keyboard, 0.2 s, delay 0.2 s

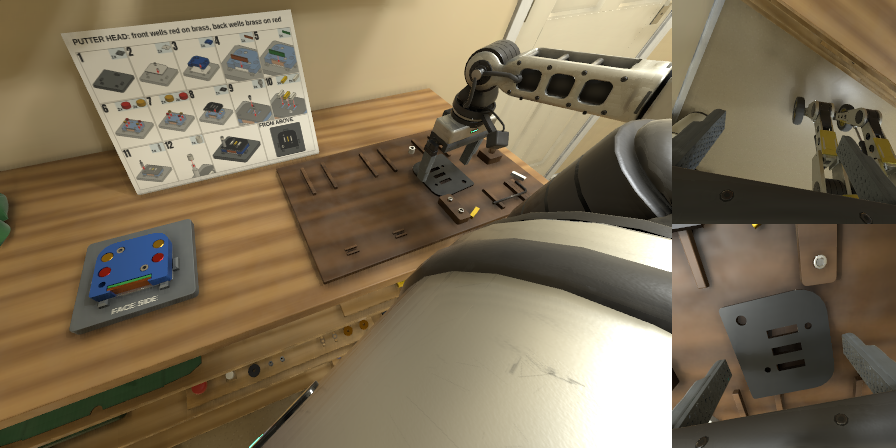R 237 385 474, -3 100 6, -89 1 -47, 110. L -434 206 -116, 0 100 0, 77 0 64, 110. Base. Head -44 51. Camera 430, 0 78 63, 100 0 0

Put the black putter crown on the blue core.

R> f4
